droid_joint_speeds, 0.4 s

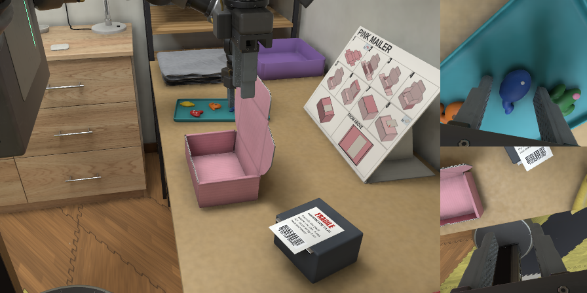R joints 135 26 -118 110 -70 35 -9, 480 -211 341, 0 0 -100, -2 -100 0, 38. L joints 90 26 -126 56 -59 19 -29, 638 362 16, 0 0 -100, 43 -90 0, 47. Torso joints 716. Base. Camera 306 -772 585, 20 83 -52, 97 -24 0

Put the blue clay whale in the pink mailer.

[0.00, 0.00, 0.00, 0.00, 0.00, 0.00, 0.00, 0.66, 0.00, 0.00, 0.00, 0.01, -0.01, -0.01, 0.01, 0.60, 0.000, 0.000, 0.000, 0.000]
